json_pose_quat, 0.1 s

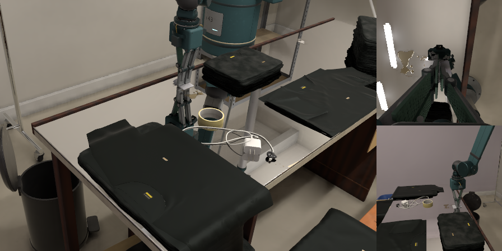R 660 345 773, 0 0 -100, 0 -100 0, 2. Camera 1619 1313 1471, -60 -58 -55, -72 69 7
{"arm": {"position": [0.660, 0.345, 0.773], "rotation": [0.000, 1.000, -0.001, -0.001], "gripper": 0.002}}

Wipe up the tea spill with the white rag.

{"arm": {"position": [0.662, 0.346, 0.770], "rotation": [0.001, 1.000, -0.001, -0.001], "gripper": 0.000}}
